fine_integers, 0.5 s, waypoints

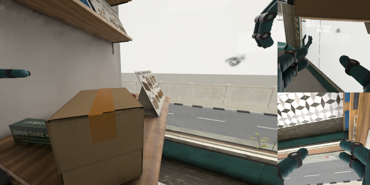R 352 -383 346, 24 -19 -95, 63 77 0, 55, tips 0 -37 146, 12 36 147, -12 35 147. L 428 191 271, 13 -99 0, 99 13 0, 55, tips 0 37 146, 12 -36 147, -12 -35 147. Base. Head -12 14. Camera 199 -19 282, 95 -20 -24, -21 -98 0
35192,-38285,34605,9539,26737,-1482,5544,0,-3698,14552,1152,3587,14663,-1151,3525,14683,42800,19052,27076,11106,12669,-11097,5543,0,3684,14582,1152,-3596,14659,-1151,-3542,14673,0,0,0,-2086,2460

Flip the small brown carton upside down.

35187,-38292,34612,9542,26739,-1488,5579,0,-3718,14553,1152,3608,14661,-1151,3558,14687,42794,19050,27088,11103,12670,-11091,5586,0,3715,14586,1152,-3618,14657,-1152,-3563,14671,118,2059,-460,-2084,2463
